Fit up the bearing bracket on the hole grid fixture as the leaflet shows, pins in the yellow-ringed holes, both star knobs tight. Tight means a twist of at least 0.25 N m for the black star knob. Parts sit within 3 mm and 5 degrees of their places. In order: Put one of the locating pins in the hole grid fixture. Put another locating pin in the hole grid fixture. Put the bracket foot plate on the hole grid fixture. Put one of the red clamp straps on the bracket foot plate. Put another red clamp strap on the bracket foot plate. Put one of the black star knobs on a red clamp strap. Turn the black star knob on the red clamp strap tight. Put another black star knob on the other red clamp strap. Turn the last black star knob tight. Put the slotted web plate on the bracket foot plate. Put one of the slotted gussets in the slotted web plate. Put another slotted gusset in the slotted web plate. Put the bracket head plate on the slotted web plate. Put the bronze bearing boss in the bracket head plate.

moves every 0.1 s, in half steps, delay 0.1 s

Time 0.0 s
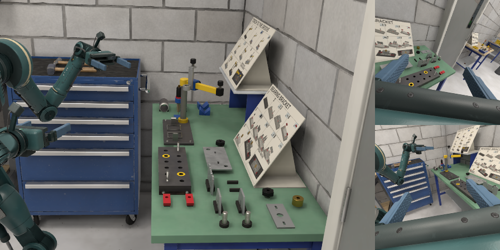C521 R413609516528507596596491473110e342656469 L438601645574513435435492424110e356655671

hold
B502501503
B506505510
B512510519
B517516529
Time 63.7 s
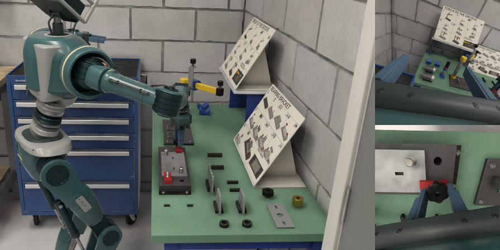C521 R498674641499600501468499595039e490607567 L400601779598513512513492401110e326656736

R501500501500600500500
R501500501499608501500
R501500501499608501500
R501500501497610500500
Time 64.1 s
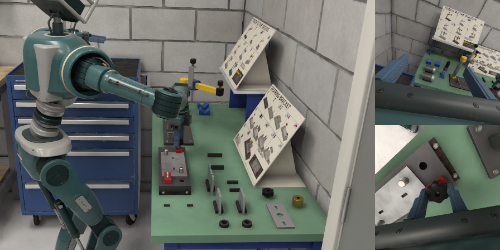C521 R498674641499600501541499591039e489608567 L400601779598513512513492401110e326656736

R501500501499610501500e502500504
R501500501497610503500
R501500501497610503500
R503500503497610503500
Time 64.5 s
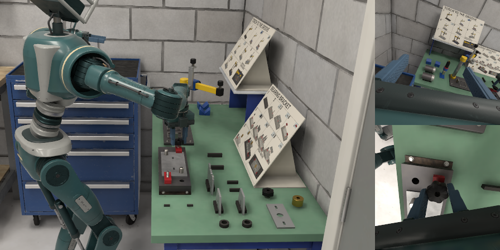C521 R498674641500600502590499543039e489609566 L400601779598513512513492401110e326656736

R503500503497610503500
R504500501500610503500
R504500501500610503500e500500500
R504500501500610503500
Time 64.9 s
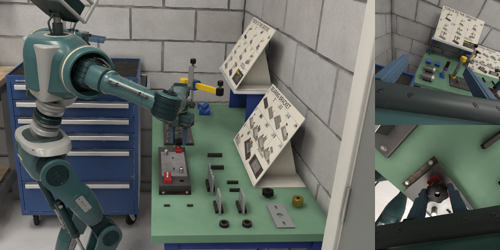C521 R498674641500600501593500464039e489610567 L400601779598513512513492401110e326656736

R504500501500610503500
R504500501500610500500
R504500501500610500500
R503500500500610500500e500498500
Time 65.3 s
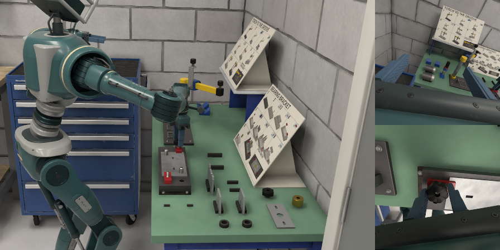C521 R498674641500600501529501404039e489611567 L400601779598513512513492401110e326656736

R503500500499610501500
R503500500499610501500
R503500500499610501500
R503500500499610501500
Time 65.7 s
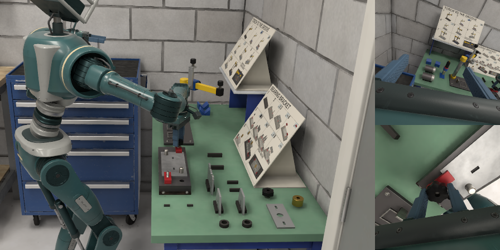C521 R498675641500600501451501413039e488612567 L400601779598513512513492401110e326656736

R503500500499608501500
R501500499499592501500
R501500499499570501500
R501500499499540501500
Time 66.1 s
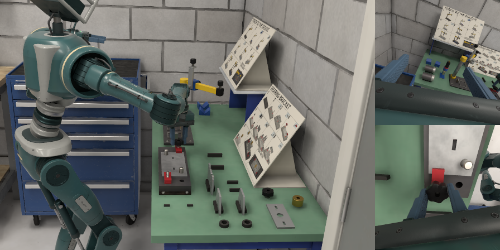C521 R498675641500600501405501470039e488613566 L400601779598513512513492401110e326656736

hold
hold
hold
R501500499499500501513
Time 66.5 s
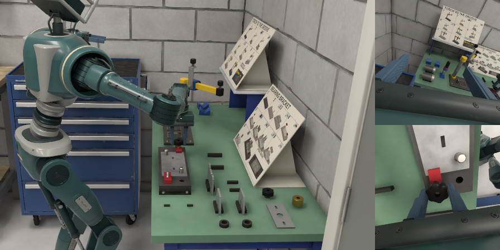C521 R498675641500600501401501488039e488613566 L400601779598513512513492401110e326656736

hold
hold
hold
R500500500499484501500
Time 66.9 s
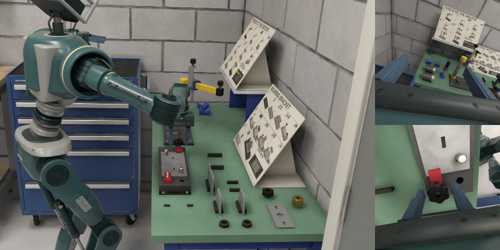C521 R498675641500600501401500488052e488613566 L400601779598513512513492401110e326656736

R500500500500458500500
R500500500501428501500e503490500
R500500500501402501500
R500500500500388500500
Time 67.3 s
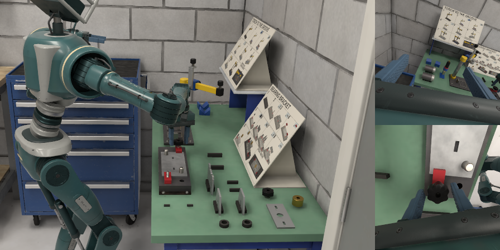C521 R498675641499600501413500451052e488613567 L400601779598513512513492401110e326656736

R500500500500384500500
R500500500501384501500
R500500500501384501500
R501500499503384500500
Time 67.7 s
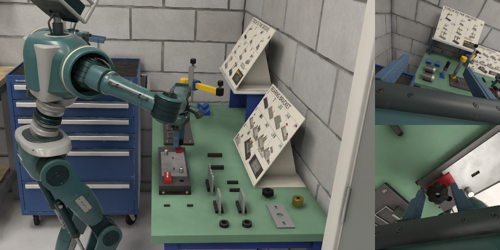C521 R498675641498600500479500402052e489612567 L400601779598513512513492401110e326656736

R501500499503384500500e501490499
R501500499501384501500
R500498500501384501500
R500500500501384501500
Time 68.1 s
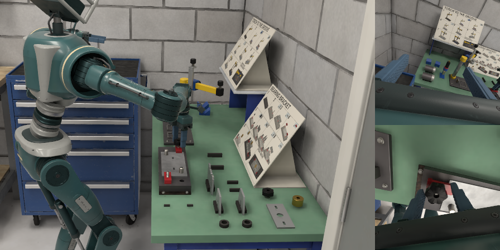C521 R499675641498600500560501420052e489611567 L400601779598513512513492401110e326656736

R500500500503384500500
R500500500503384500500
R500500500501384501500e503492503
R500500500501382501500
